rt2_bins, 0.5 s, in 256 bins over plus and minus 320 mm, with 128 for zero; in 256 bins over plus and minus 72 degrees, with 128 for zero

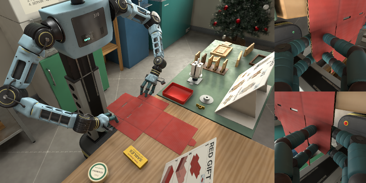R 326 -147 824, 0 74 -67, 0 -67 -74, 11, tips 19 -13 131, 19 14 131, -19 14 131, -19 -11 131. L 328 133 825, 0 -74 -67, -1 -67 74, 9, tips 19 11 132, 19 -13 132, -19 -12 132, -19 11 131. Base. Camera 867 -534 1578, -51 57 -65, 77 63 -6

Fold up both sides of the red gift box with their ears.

0 127 131 136 108 128 128 255 128 133 126 128 121 125 128 121 125 128 133 125 127 125 136 149 129 127 255 128 123 126 128 136 125 128 134 125 128 123 125 128 128 128
